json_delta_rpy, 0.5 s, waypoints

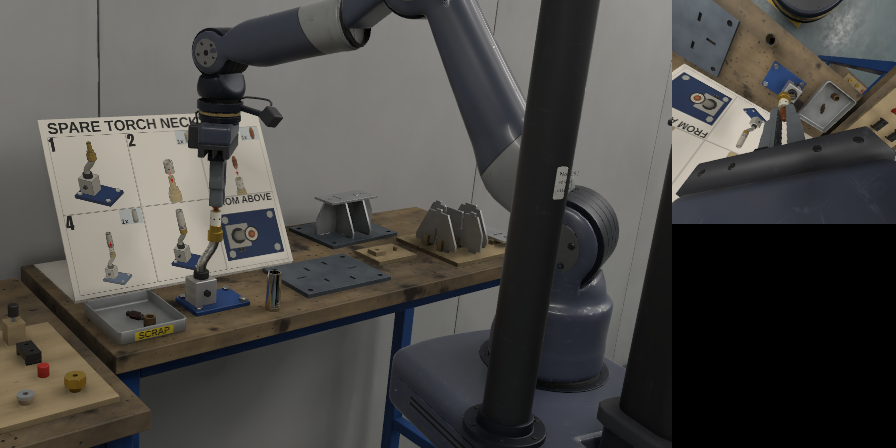R 499 308 180, 0 0 -100, -90 43 0, 10. Base. Camera -654 675 513, 86 -43 -29, -43 -90 8

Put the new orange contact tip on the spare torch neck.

{"arm": {"position": {"x": -0.1, "y": 1.0, "z": 0.2}, "rotation": {"roll": 0.0, "pitch": 0.1, "yaw": 0.2}, "grip": 0.23}, "base": {"forward": -0.1, "left": 0.1, "turn_left": 0.0}}
